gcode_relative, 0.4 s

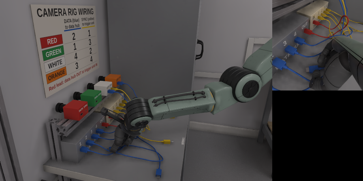R 654 437 11, 34 24 -91, 39 -92 -10, 12, tips 22 34 129, 24 78 130, 8 53 89, -13 49 80. Camera 197 963 512, 53 -77 -36, -83 -56 0

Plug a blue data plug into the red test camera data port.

G91 G1 X-4.0 Y-1.6 Z27.3 A-5.8 B-3.4 C15.0 S11.7
